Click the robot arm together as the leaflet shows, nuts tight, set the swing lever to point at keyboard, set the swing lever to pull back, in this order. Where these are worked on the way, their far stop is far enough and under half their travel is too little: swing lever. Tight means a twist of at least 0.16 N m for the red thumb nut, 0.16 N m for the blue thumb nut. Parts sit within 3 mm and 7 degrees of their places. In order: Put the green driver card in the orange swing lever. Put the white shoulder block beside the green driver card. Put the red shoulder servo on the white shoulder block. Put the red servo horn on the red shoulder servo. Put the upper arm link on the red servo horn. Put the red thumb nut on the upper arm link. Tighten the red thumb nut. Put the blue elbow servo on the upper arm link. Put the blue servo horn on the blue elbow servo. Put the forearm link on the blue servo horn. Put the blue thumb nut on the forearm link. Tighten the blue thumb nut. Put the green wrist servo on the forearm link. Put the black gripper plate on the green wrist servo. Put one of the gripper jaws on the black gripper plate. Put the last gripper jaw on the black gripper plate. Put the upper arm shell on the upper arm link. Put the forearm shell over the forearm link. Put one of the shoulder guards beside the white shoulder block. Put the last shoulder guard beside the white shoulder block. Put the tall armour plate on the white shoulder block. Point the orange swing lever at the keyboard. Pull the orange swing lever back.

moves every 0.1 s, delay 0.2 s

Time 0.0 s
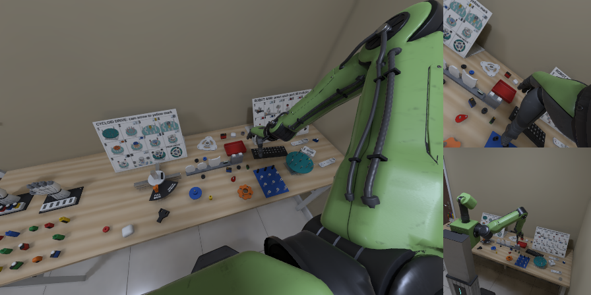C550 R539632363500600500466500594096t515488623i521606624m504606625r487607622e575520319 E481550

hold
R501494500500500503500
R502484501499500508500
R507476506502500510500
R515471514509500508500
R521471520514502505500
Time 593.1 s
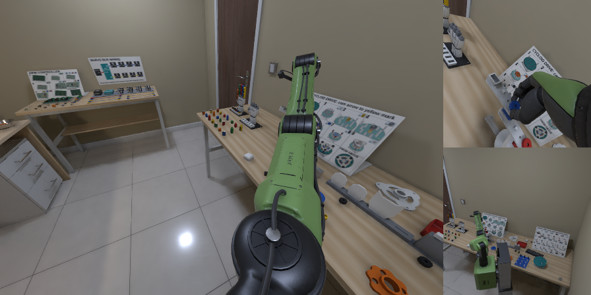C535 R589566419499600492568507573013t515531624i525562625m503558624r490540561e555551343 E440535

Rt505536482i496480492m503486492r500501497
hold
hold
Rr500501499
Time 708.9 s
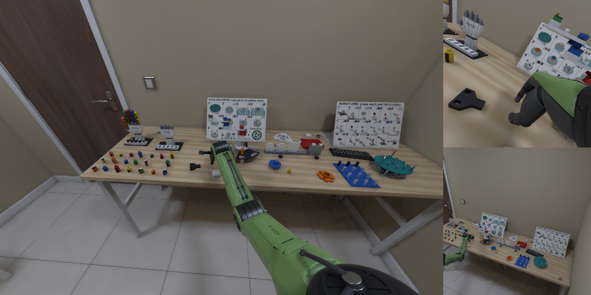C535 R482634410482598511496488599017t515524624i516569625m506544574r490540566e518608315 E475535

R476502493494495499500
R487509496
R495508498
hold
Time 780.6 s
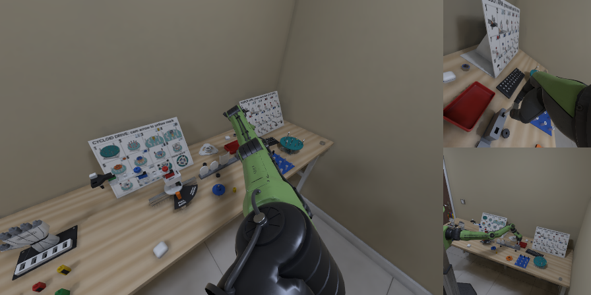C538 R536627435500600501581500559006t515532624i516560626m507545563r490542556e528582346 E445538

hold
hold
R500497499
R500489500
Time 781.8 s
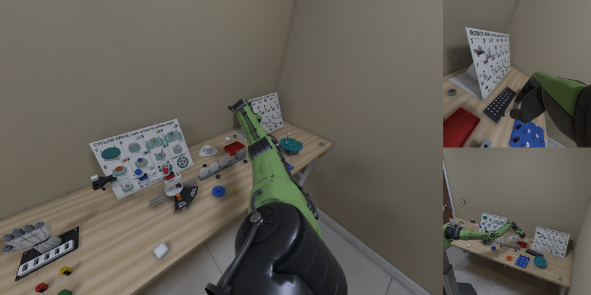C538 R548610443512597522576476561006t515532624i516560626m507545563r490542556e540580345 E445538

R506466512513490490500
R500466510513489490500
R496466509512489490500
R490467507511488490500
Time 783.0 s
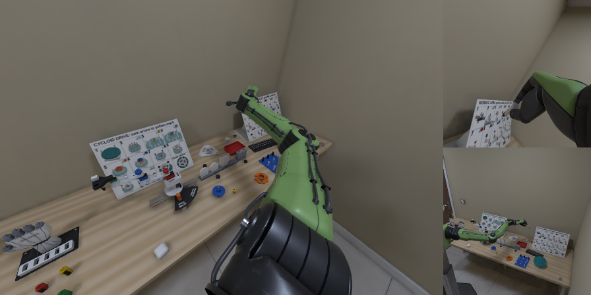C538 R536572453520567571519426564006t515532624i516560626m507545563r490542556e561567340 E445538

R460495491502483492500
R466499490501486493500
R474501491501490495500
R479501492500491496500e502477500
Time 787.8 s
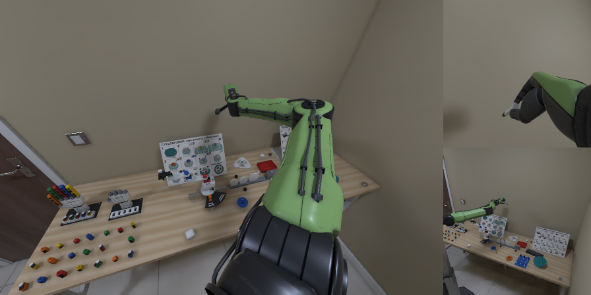C538 R510569447505561579483423561006t515532624i516560626m507545563r490542556e559547340 E445538

B486499537
R501500501 B492499522
R501500501 B497500511
B500500515
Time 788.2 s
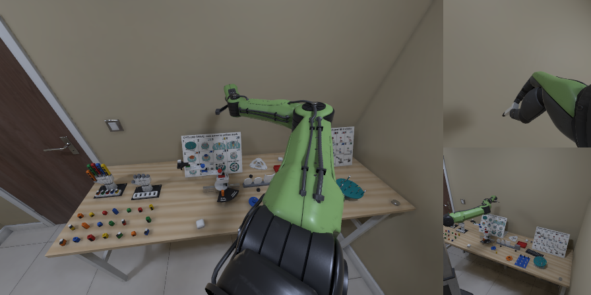C538 R510569447505561579483423561006t515532624i516560626m507545563r490542556e561549340 E445538

B501500532
R497499500 B500500550
B500500561
R496499499 B500500563
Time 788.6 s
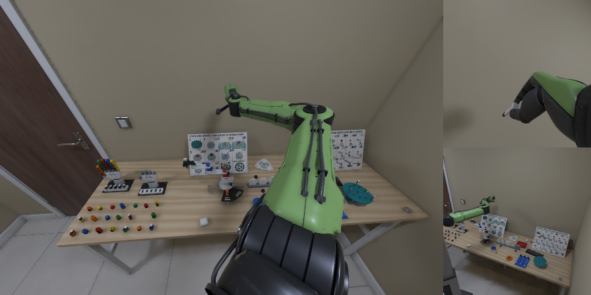C538 R510570447505562579483423561006t515532624i516560626m507545563r490542556e559549341 E445538

B500500557
B500500544
B500500525
R503500499
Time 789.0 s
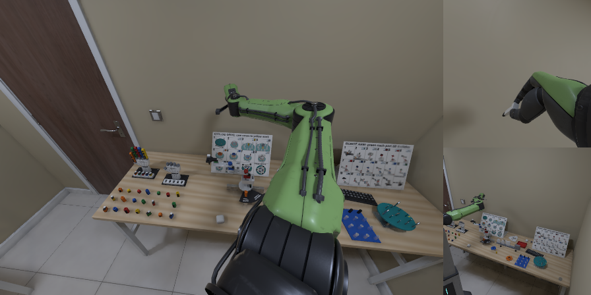C538 R510569447505561579483423561006t515532624i516560626m507545563r490542556e561548340 E445538

R504500499
hold
hold
hold
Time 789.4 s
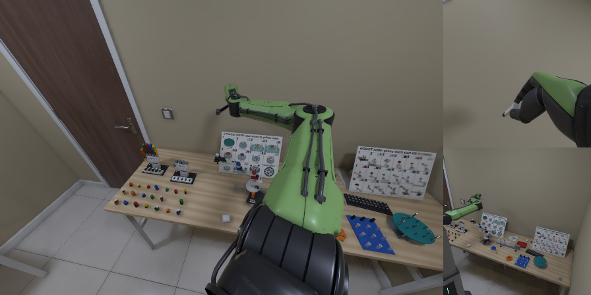C538 R511570447505562579483423561006t515532624i516560626m507545563r490542556e563552339 E445538

R498499500
hold
hold
hold
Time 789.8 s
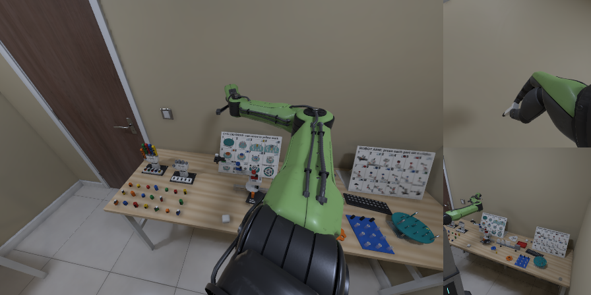C538 R511569447505561579483423561006t515532624i516560626m507545563r490542556e563551340 E445538

R500498500
R499494500e500495500
R499492499e500491500
R500493499e500493500
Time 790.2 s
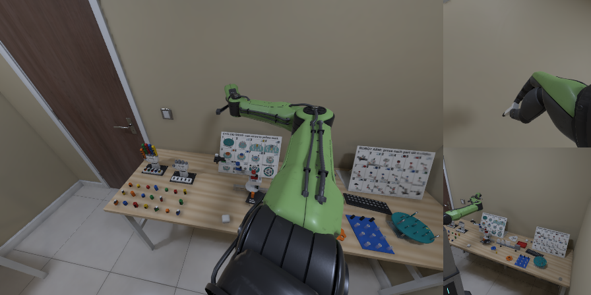C538 R511569447505561579483423561006t515532624i516560626m507545563r490542556e562550339 E445538

hold
hold
hold
hold
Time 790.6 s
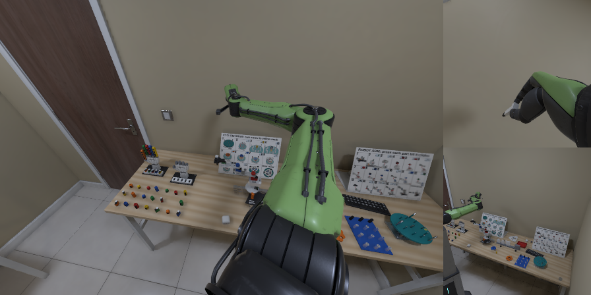C538 R511570447505562579483423561006t515532624i516560626m507545563r490542556e562551340 E445538

R492506500499493496500
R484512500497486493500
R481518499496483492500
R482519497495483492500
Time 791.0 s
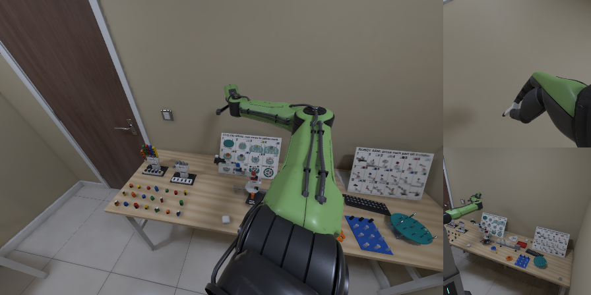C538 R508571447502562578476425561006t515532624i516560626m507545563r490542556e562551340 E445538

R482521495494483492500
R483520493493484492500
R483522491492484492500
R484522489491484492500t500511496i502488496m500500499r500501499
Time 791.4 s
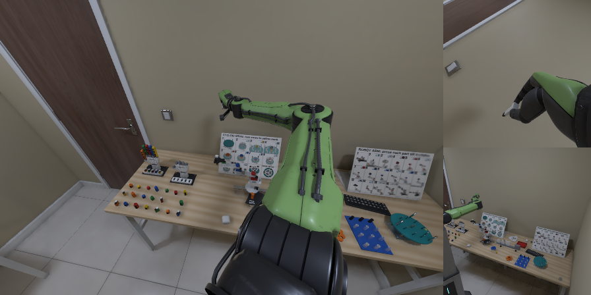C538 R501580446492569572453433558006t515532624i516560626m507545563r490542556e561548340 E445538

R486524487491484493500
R487524485490485493500
R489524483489485493500
R490523481489486492500
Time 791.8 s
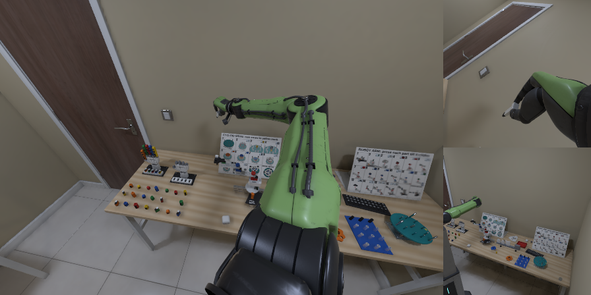C538 R494590440484578561434446552006t515532624i516560626m507545563r490543555e557543341 E445538

R492524480489486492500
R493523478488486492500
R495523477487487493500
R496521477487488493500
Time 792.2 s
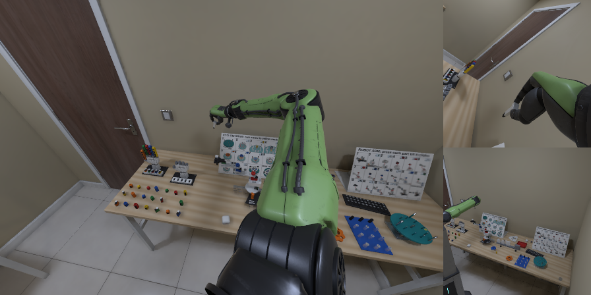C538 R490600432483588544419462544006t514532624i516560626m507545563r490543555e552540343 E445538

R498521475487488492500
R499520474487488492500
R500519473487488492500
R502518473486489492500
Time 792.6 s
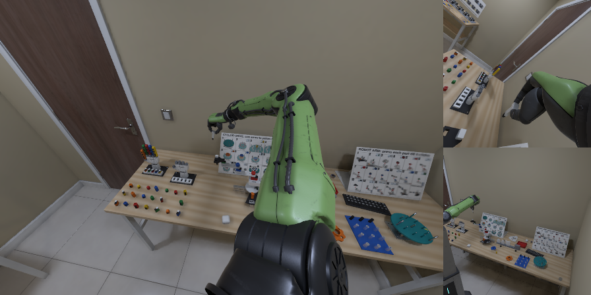C538 R489610421487596524408479534006t514532624i516560626m507545563r490543555e546538345 E445538

R503516472486490492500
R504516473486491492500
R503516480492493494500
R502517489497496496500
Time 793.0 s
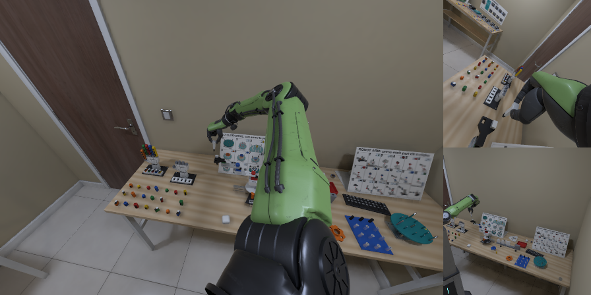C538 R490618409496600503402495521006t514532624i516560626m507545563r490543555e541538346 E445538

R501511495t502511497i502489496
hold
hold
hold
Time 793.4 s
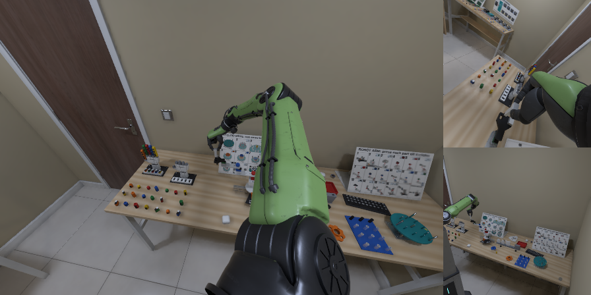C538 R491623404501600498401501516006t515532624i516560626m507545563r490543555e539539347 E445538

R500502499501501501500
R501504499501502502500
R502503499
hold
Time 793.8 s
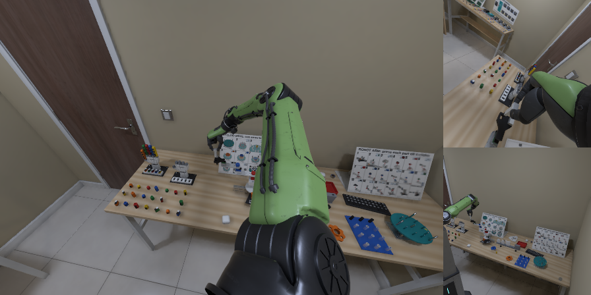C538 R492624404500600499402500517006t515532624i516560626m507545563r490543555e541540347 E445538

R500500500
hold
hold
R500503500
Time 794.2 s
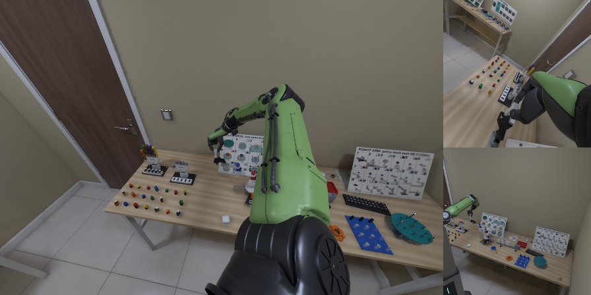C538 R492624404499600499402499518006t515532624i516560626m507545563r490543555e541540346 E445538

R500507500
R500507500
hold
hold
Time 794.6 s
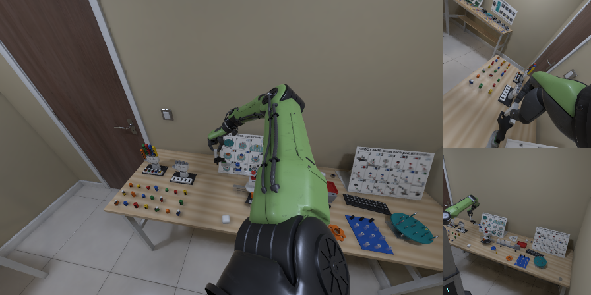C538 R492624404499600499402499518006t515532624i516560626m507545563r490543555e541540346 E445538

hold
hold
hold
R500502500t502512497i501489497
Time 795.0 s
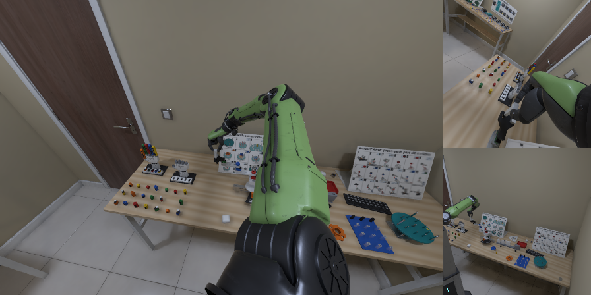C538 R492624404499600499402499518006t515532624i516560626m507545563r490543555e541540347 E445538

R500507500e501508500
R500515500e501516500
R500522500e501521500
R499525500e500524500
